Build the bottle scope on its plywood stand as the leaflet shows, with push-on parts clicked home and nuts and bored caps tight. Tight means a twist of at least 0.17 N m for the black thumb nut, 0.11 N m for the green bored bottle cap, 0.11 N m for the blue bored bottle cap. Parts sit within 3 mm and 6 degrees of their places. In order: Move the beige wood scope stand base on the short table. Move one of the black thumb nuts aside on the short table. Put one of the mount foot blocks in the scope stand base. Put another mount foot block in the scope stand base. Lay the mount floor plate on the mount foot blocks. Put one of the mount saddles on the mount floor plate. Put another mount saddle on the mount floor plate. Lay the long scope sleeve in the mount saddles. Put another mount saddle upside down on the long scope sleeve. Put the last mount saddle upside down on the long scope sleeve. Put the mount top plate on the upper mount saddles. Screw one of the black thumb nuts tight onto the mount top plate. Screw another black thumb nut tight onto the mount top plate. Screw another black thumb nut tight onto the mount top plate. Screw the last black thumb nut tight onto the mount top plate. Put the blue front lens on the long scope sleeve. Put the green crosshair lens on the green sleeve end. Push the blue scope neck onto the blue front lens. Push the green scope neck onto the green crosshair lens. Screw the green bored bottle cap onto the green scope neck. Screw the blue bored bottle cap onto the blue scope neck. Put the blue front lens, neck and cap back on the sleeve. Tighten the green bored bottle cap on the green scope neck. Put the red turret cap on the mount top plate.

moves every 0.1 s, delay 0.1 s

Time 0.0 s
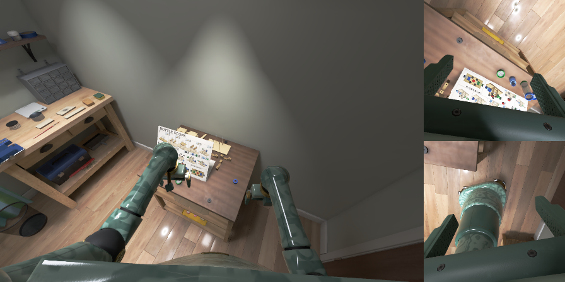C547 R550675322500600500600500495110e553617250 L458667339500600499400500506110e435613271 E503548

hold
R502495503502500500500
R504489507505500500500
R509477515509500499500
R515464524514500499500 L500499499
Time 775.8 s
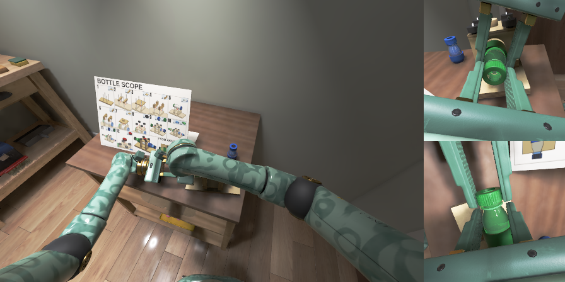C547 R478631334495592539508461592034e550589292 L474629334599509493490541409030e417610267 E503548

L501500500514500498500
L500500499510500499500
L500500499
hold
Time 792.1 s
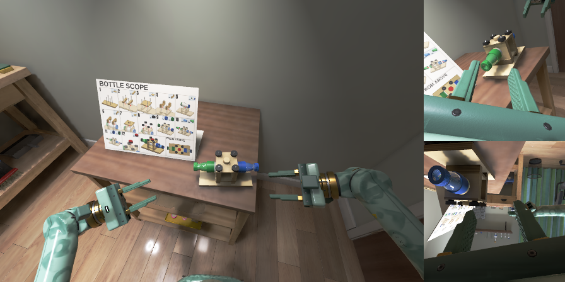C547 R542615312413545521490526404054e610597231 L454614309589500546537557427041e422614215 E503548

B491536479
B490538477
R499500500 B489540476
B489542476
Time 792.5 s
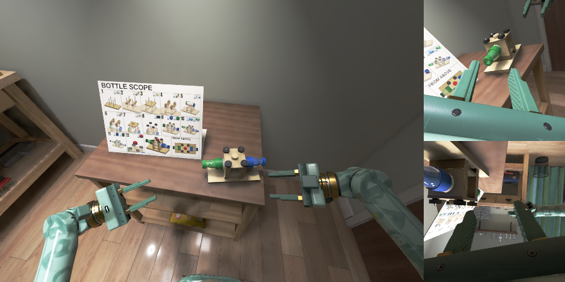C547 R542616312413545521490526404054e610597230 L454614309589500546537557427041e422614214 E503548

B489543475
B489544474
B488547473
B488548472
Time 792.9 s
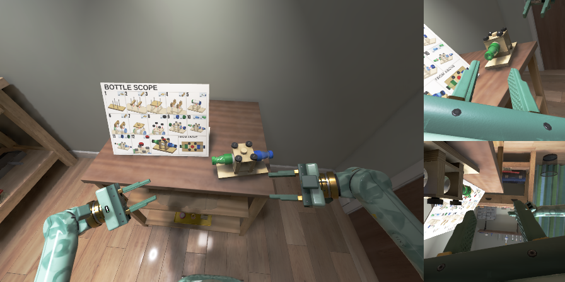C547 R541616312413545521490526404054e609597230 L454614309589500546537557427041e421614214 E503548

B487549471
B487550471
B487551470
B487552469
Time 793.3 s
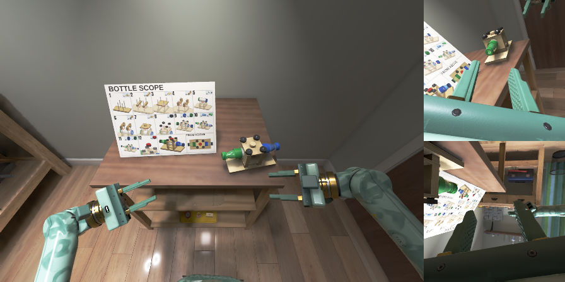C547 R541616312413545521490526404054e609597230 L454614309589500546537557427041e421614215 E503548

B487553469
B486554468
B486555467
B486555468
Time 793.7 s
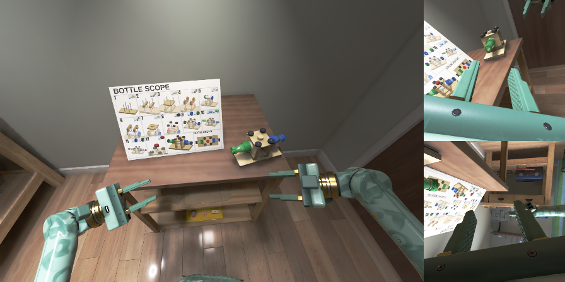C547 R541616312413545521490526404054e611597232 L454614309589500546537557427041e424614214 E503548

B486556468
B486556467
B486556467
B486556467
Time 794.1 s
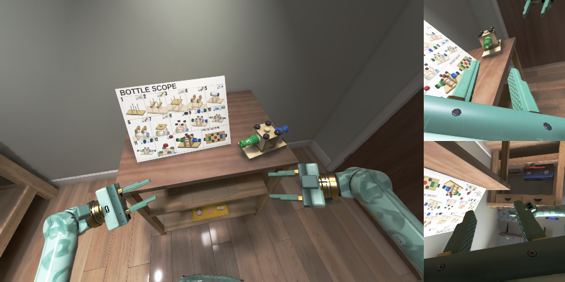C547 R542616312413545521490526404054e609597230 L455614309589500546537557427041e421614215 E503548

B486556467
B486556467
B486556467
B486556467
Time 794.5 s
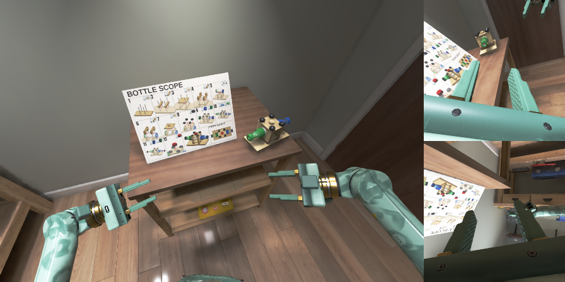C547 R542616312413545521490526404054e609597230 L455614309589500546537557427041e421614215 E503548

B486555468
B486554468
B487553469
B487553469
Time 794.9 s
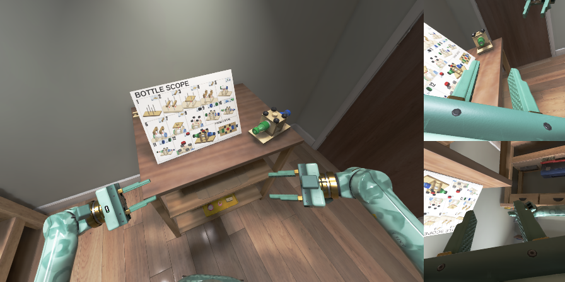C547 R542616312413545521490526404054e609597230 L455614309589500546537557427041e421614215 E503548

B487553469
B487551470
B487550471
B487548472
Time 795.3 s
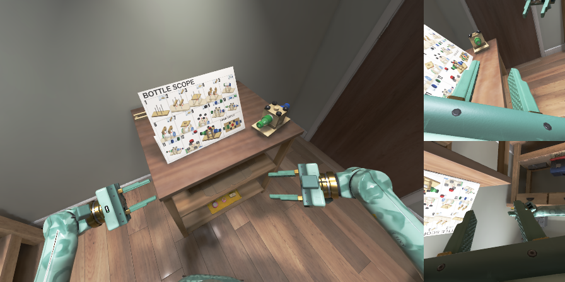C547 R542616312413545521490526404054e612597232 L455614309589500546537557427041e424614214 E503548

B488546473
B488546473
B489545473
B489543475
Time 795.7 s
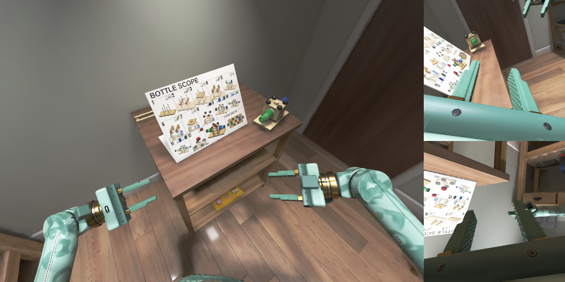C547 R542616312413545521490526404054e609597231 L455614309589500546537557427041e422614215 E503548

B489541476
B490539477
B491537478
B491535479
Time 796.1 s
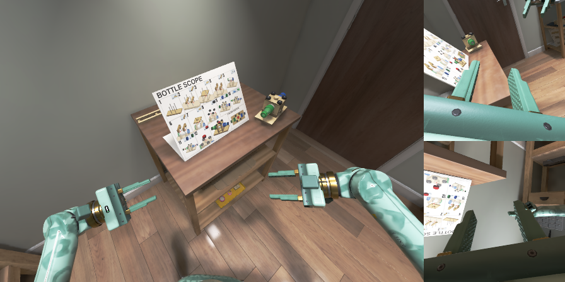C547 R542616312413545521490526404054e612597232 L455614309589500546537557427041e424614215 E503548

B491533481
B492531482
B492529483
B492527484
